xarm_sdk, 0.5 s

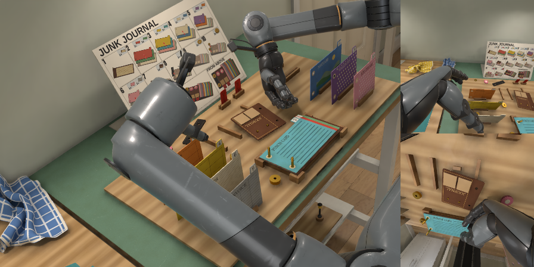R 480 -50 891, -76 64 -15, 6 -16 -99, 12, tips 17 33 123, 25 60 125, 6 61 124, -14 60 120. L 503 377 1087, -2 -61 -79, -98 -12 12, 96, tips 17 13 122, 29 -106 123, 6 -107 125, -18 -107 121. Base. Camera 58 865 1581, 49 -63 -61, -84 -52 -14
right.set_servo_cartesian([480.5, -49.6, 890.5, -98.5, 4.8, 49.3])
right.set_gripper_position(103)
right.move_thumb(16.9, 32.6, 123.5)
right.move_index(24.7, 60.4, 125.2)
right.move_middle(5.6, 61.0, 124.1)
right.move_ring(-13.8, 60.5, 120.5)
left.set_servo_cartesian([502.9, 376.8, 1087.3, 171.4, -36.6, -77.6])
left.set_gripper_position(850)
left.move_thumb(16.9, 12.6, 122.0)
left.move_index(29.1, -106.0, 123.5)
left.move_middle(5.6, -106.9, 124.6)
left.move_ring(-18.0, -107.0, 121.0)
base.move(0.0, 0.0, 0.0)

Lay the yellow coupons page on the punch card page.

right.set_servo_cartesian([481.7, -49.2, 910.6, -101.8, 2.8, 49.6])
right.set_gripper_position(138)
right.move_thumb(17.0, 30.6, 123.5)
right.move_index(24.7, 63.2, 124.6)
right.move_middle(5.6, 63.1, 124.1)
right.move_ring(-13.8, 63.4, 120.5)
left.set_servo_cartesian([502.9, 376.6, 1087.4, 171.4, -36.6, -77.7])
